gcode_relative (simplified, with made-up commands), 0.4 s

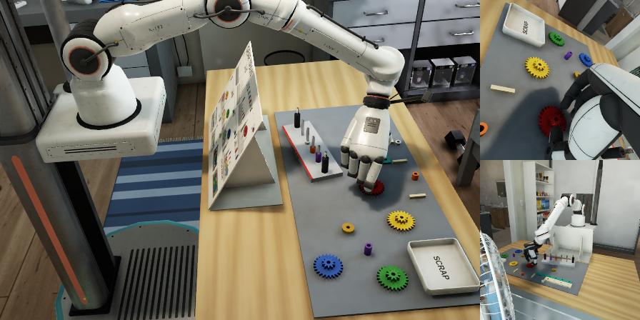R 732 -160 27, 0 0 -100, -42 -91 0, 22, tips 24 36 155, 24 97 156, 9 62 106, -14 57 94, -31 55 84. Base. Camera 427 -1044 842, -2 78 -63, 100 -3 -7

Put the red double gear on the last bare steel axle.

G91 G1 X-0.4 Y0.4 Z-12.2 A0.0 B0.0 C0.0 S12.4
M100 (thumb) 0.0 6.6 0.0
M100 (index) 0.0 -4.6 -0.1
